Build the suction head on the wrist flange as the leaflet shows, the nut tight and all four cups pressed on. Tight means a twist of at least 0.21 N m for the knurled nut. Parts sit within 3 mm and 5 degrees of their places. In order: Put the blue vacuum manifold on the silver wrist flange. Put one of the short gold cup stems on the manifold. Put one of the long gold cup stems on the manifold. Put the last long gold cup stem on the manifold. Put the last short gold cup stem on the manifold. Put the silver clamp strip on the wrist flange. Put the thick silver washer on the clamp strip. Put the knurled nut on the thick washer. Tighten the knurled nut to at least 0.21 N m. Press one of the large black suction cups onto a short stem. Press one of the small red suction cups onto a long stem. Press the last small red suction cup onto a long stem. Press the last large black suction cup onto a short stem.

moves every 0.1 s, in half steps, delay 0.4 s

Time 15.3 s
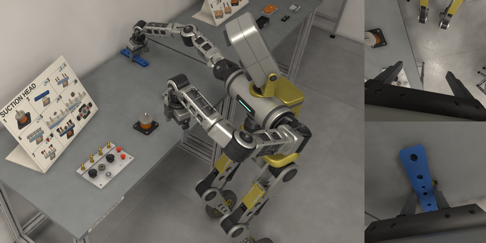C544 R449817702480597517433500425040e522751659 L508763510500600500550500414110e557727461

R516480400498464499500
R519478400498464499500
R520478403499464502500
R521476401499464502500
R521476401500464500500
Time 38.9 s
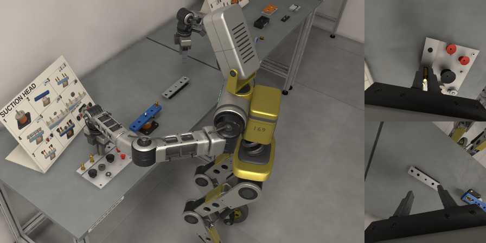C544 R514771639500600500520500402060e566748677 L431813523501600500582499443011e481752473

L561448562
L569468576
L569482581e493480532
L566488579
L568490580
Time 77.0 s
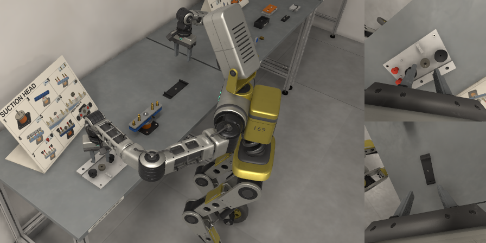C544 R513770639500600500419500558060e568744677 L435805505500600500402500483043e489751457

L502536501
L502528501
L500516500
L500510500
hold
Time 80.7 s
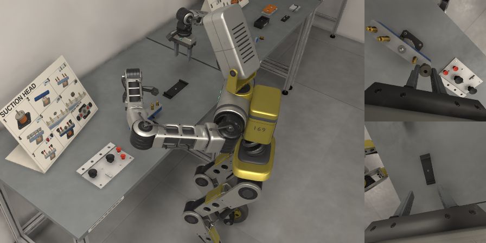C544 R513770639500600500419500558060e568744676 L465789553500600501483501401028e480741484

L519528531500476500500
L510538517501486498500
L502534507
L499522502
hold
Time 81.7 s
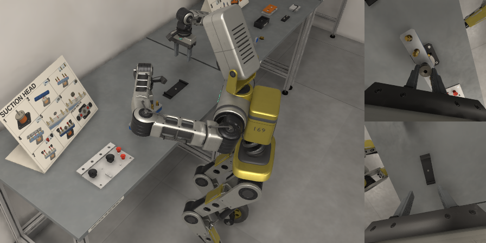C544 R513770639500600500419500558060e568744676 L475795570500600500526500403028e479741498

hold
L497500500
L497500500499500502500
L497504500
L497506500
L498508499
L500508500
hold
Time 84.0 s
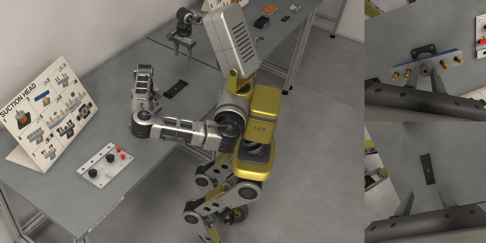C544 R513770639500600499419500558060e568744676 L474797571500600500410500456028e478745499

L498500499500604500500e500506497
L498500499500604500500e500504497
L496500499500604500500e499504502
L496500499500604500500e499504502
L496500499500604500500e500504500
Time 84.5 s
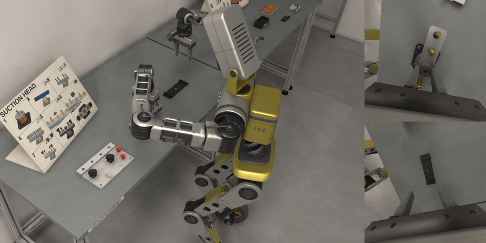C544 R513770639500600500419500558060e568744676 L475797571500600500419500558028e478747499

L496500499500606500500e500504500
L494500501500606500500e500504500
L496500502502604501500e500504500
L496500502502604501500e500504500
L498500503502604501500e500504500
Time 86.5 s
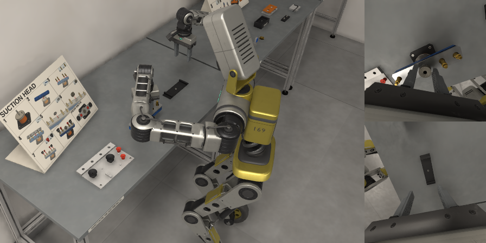C544 R513770639500600500419500558060e568744676 L475797570500600500596500529036e478749499

L500500500500396500500e501490496
L502498501500394500500e500494500
L500500500500394500500e500496500
L500500500500396500500e500496500
L500500500500396500500e500496500
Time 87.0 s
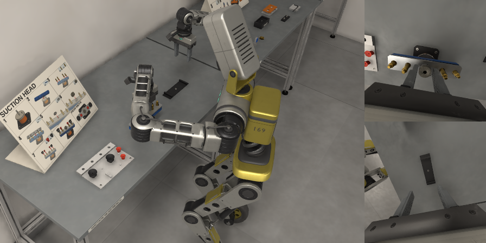C544 R513770639500600500419500558060e568744676 L475797570500600500554500584036e478749499

L500500500500396500500e501494498
L500502500500394500500e501494498
L497500500500394500500e500494500
L500498500500396500500e500494500
L500502500500396500500e500496500
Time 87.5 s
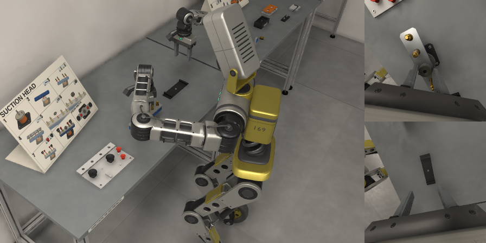C544 R513770639500600499419500558060e568744676 L475797571500600500461500592036e478747499

L500502500500394500500e501496498
L500500500500394500500e502494501
L500498500500396500500e500494503
L499496502500396500500e500492500
L500500500500396500500e500492500
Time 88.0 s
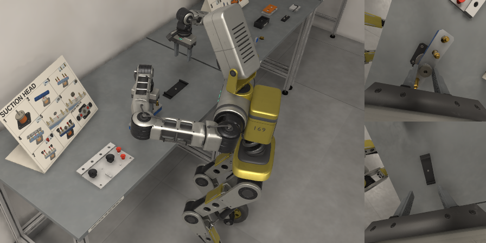C544 R513771639500600500419500558060e568744676 L475797571500600500402500519036e478746499

L500502500500396500500e501494498
L502500501500394500500e503492500
L500500503500394500500e502492501
L499498502500396500500e502492501
L500500500500396500500e501490498
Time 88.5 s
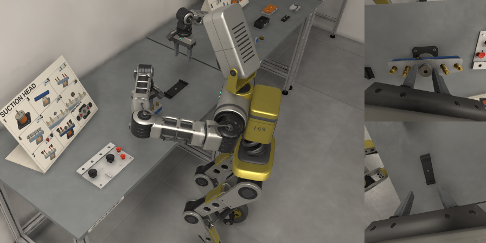C544 R513770639500600499419500558060e568743677 L474797571500600500423500437036e478744499

L500502500500394500500e501492498
L500500500502394501500e501490498
L501500498500396500500e501492498
L501500498500400500500e501490498
L500500500500416500500
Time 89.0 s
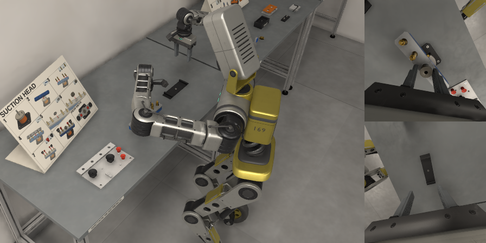C544 R513770639500600500419500558060e568744676 L474797571500600499518499402036e479742499

L500500500500436500500
L500500500500464500500
hold
hold
L500500500500502500485
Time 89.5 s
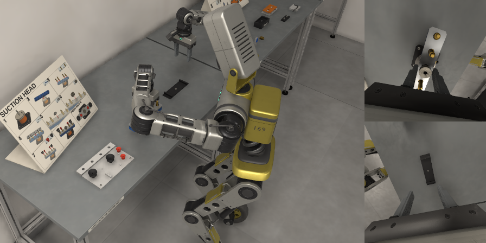C544 R513770639500600499419500558060e568744677 L475797571500600500589500455036e479739499

hold
hold
hold
L498500499500506500500
L498500499500544500491
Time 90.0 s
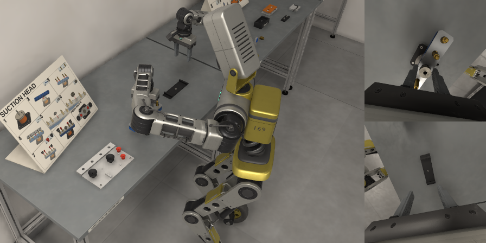C544 R513770639500600500419500558060e568744677 L475797571500600500595500469034e479739499

L500500500500586500500
L500500500500606500500e500506500
L498500499500608500500e500506497
L497500500500610500500e498508499
L497500500500610500500e498508499
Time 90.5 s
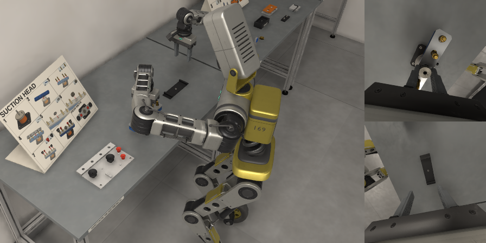C544 R513770639500600499419500558060e568744677 L475797571500600500593500464028e479740499

L497500500500610500500e498508499
L497500500500608500500e498510499
L498500503500608500500e499510502
L498500503500610500500e500508500
L498500503500610500500e499508502
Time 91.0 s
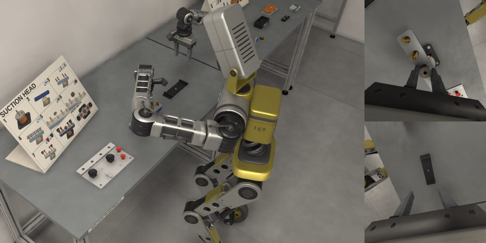C544 R513770639500600500419500558060e568744676 L475797570500600500512500401028e479742499

L498502503500610500500e499508502
L496502505502610501500e499506502
L498502506502610501500e500508500
L499500504503610500500e499508502
L501500506501610498500e500508500
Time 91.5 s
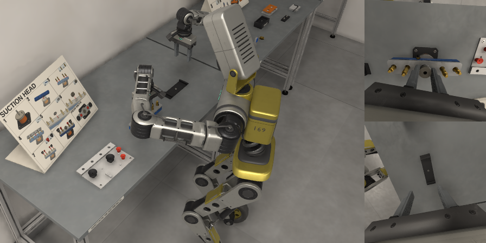C544 R513770639500600500419500558060e568744676 L475797570500600500422500437028e478745498

L501500506503610500500e500506500
L501500506501610498500e500506500
L502500504501610498500e499506502
L502500504501608498500e499506502
L502500504501608498500e500504500
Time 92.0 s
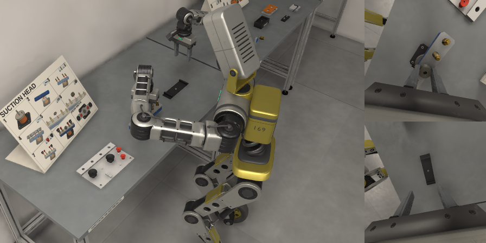C544 R513770639500600500419500558060e568744676 L474797570500600500406500533028e478746498

L503500502500610500500
L503500502500610500500
L503500502501610498500
L504500501501610498500e500500500
L503500500500610500500
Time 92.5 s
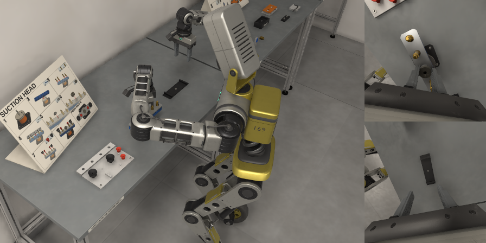C544 R513771639500600500419500558060e568744676 L474797570500600500478500598028e478748499

L503500500500610500500
L503500500498602499500
L503500500498566499500
hold
L501500498500504500500
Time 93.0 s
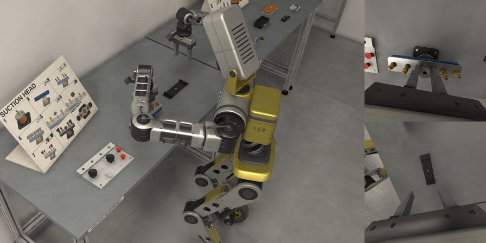C544 R513771639500600499419500558060e568744676 L474797571500600500572500570028e478749499

hold
L501500498500500500515
L501500498500500500508
hold
hold
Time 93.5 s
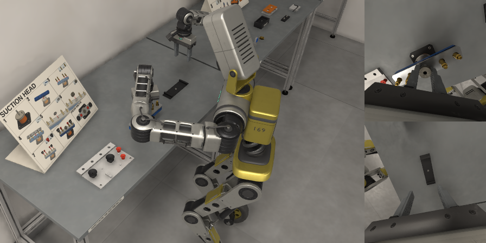C544 R513770639500600499419500558060e568744676 L474797571500600500596500527028e478750499

L500500500500492500500
L500500500500456500500
L500500500500416500500e500492500
L500500500500398500500e500490500
L500502500500396500500e500494500
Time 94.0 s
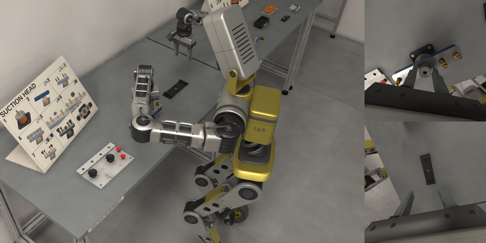C544 R513770639500600500419500558060e568744676 L475797571500600500596500528036e478750499

L500502500500394500500e500498500
L500500500500394500500e500498500
L500498500500394500500e501494498
L500500500500396500500e501494498
L500500500500396500500e500496500
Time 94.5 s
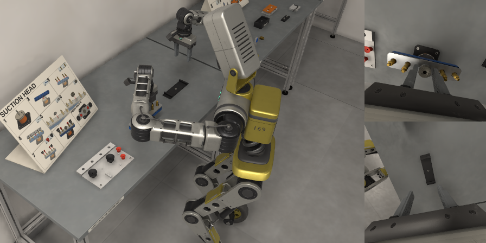C544 R513771639500600499419500558060e568744677 L475798571500600500547500588036e478749499

L500498500500394500500e500494500
L500500500500394500500e500494500
L500500500500394500500e500498500
L499500502500396500500e501494498
L500500500500396500500e501494498
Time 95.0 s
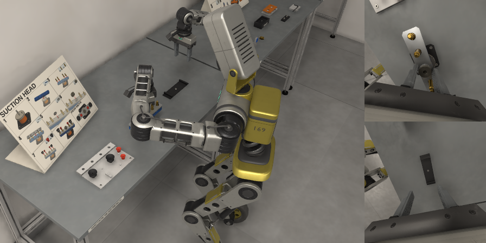C544 R513770639500600500419500558060e568744676 L475797571500600500453500588036e478748499

L500500500500394500500e501494498
L500500500500394500500e500494500
L500500500500396500500e500494500
L502500501500396500500e501494498
L501502498500394500500e501494498
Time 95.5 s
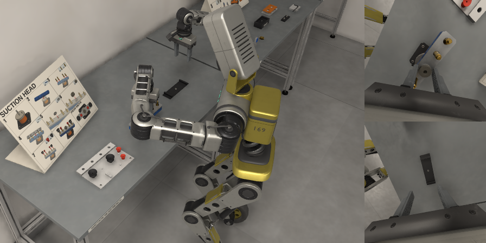C544 R513771639500600500419500558060e568744676 L474797571500600500402500520036e478746499

L498500499500394500500e501494498
L498500499500394500500e501492498
L500500500500396500500e501492498
L502498501500396500500e500492500
L502500501500394500500e501492498
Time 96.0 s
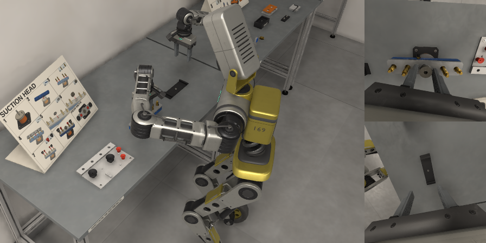C544 R513770639500600499419500558060e568744676 L475797570500600500436500423036e479745499

L499502502502394501500e502492501
L499500502500396500500e503492500
L500498500500396500500e502490501
L500500500500398500500e500492500
L500500500500414500500e501492498
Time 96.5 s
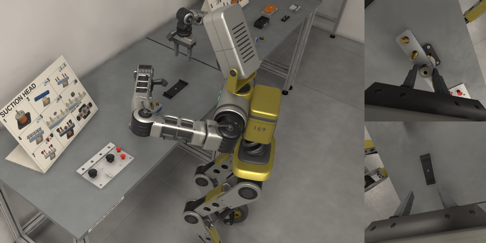C544 R513771639500600500419500558060e568744677 L475798570500600500528500404036e479742499

L500500500500436500500
L500498500500466500500
hold
hold
L500502500500500500485
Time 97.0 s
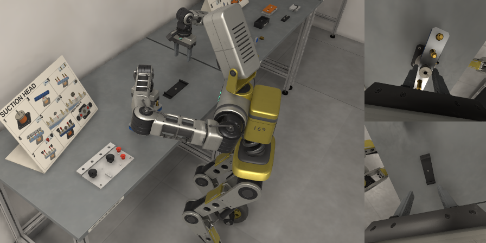C544 R513770639500600500419500558060e568744676 L475797571500600500589500455036e479740499

hold
hold
hold
L500500500500508500491
L497500500500544500500
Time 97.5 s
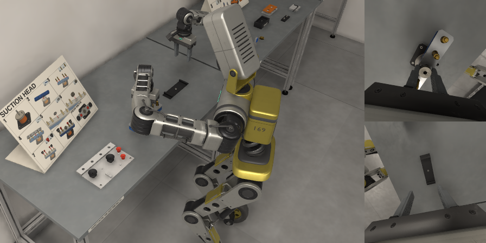C544 R513770639500600500419500558060e568744676 L475797571500600500595500469029e479740499

L497500500500586500500
L499500502500606500500
L499500502502610501500e498506499
L497500500500610500500e500504497
L497500500500610500500e498506499
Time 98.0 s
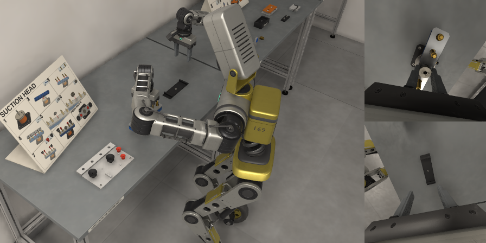C544 R513770639500600500419500558060e568744676 L475797571500600499586500449028e479740499

L497500500500610500500e498508499
L498500503500610500500e500508500
L498500503500610500500e500508500
L498500503502610501500e499508502
L499500504502610501500e499506502
